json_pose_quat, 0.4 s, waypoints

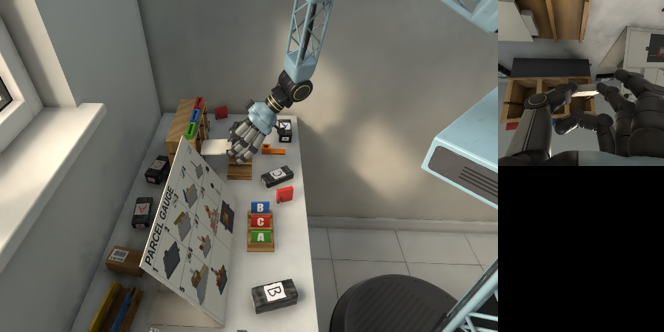R 725 277 149, 35 61 -71, -79 60 12, 33, tips 0 -18 178, 30 67 178, 0 39 183, -30 -25 119. Base. Camera 17 814 840, 57 -48 -67, -65 -76 0
{"arm": {"position": [0.725, 0.277, 0.149], "rotation": [0.314, -0.393, 0.836, 0.218], "gripper": 0.033, "thumb": [0.000, -0.018, 0.178], "index": [0.030, 0.067, 0.178], "middle": [0.000, 0.039, 0.183], "ring": [-0.030, -0.025, 0.119]}, "base": [0.000, 0.000, 0.000]}

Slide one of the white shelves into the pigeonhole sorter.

{"arm": {"position": [0.730, 0.283, 0.149], "rotation": [0.337, -0.384, 0.828, 0.231], "gripper": 0.019, "thumb": [0.000, 0.000, 0.171], "middle": [0.000, 0.007, 0.175]}}
